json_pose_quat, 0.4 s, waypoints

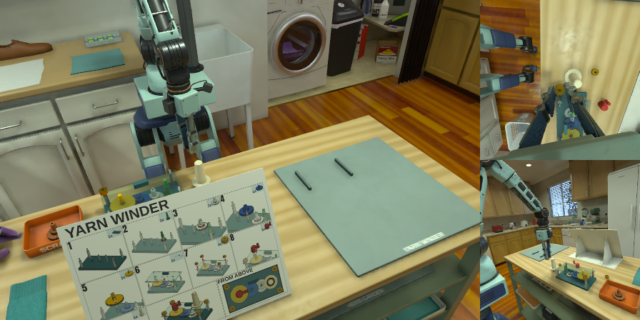R 400 -26 142, 0 1 -100, 95 31 0, 23. Base. Camera 1270 -192 740, -74 28 -61, 39 92 -6
{"arm": {"position": [0.400, -0.026, 0.142], "rotation": [0.002, -0.588, -0.809, -0.003], "gripper": 0.023}, "base": [0.000, 0.000, 0.000]}

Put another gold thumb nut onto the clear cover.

{"arm": {"position": [0.404, -0.088, 0.133], "rotation": [0.002, -0.190, -0.982, -0.001], "gripper": 0.014}}
